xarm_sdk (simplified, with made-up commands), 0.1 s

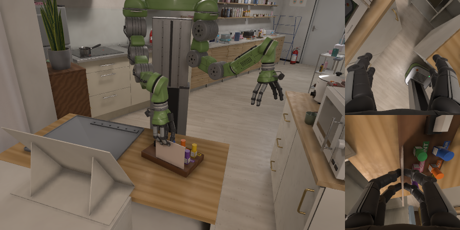R 637 31 131, 11 17 -98, -86 52 -1, 0, tips 18 -7 146, 18 8 146, -18 7 146, -18 -7 146. L 391 510 253, 15 15 -98, 46 -89 -6, 126, tips 18 74 147, 18 -74 147, -18 -74 147, -18 74 147. Base. Camera 1490 83 672, -90 -3 -43, -5 100 4
right.set_servo_cartesian([636.7, 31.0, 131.1, -179.7, 11.4, -121.2])
right.set_gripper_position(0)
right.move_thumb(18.4, -6.6, 146.2)
right.move_index(18.4, 7.6, 146.1)
right.move_middle(-18.4, 7.3, 146.1)
right.move_ring(-18.4, -7.0, 146.0)
left.set_servo_cartesian([391.0, 510.3, 252.6, -176.3, -11.4, 26.6])
left.set_gripper_position(850)
left.move_thumb(18.4, 74.0, 146.6)
left.move_index(18.4, -74.1, 146.5)
left.move_middle(-18.4, -74.1, 146.5)
left.move_ring(-18.4, 74.1, 146.5)
base.move(0.0, 0.0, 0.0)

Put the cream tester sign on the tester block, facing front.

right.set_servo_cartesian([638.0, 33.5, 125.1, -179.6, 10.8, -121.1])
right.set_gripper_position(2)
right.move_thumb(18.3, 9.1, 138.0)
right.move_index(18.4, -14.5, 133.9)
right.move_middle(-18.4, -14.8, 133.9)
right.move_ring(-18.4, 14.6, 134.6)
left.set_servo_cartesian([390.8, 510.1, 252.9, -176.3, -11.4, 26.6])
base.move(0.0, -0.1, 0.0)
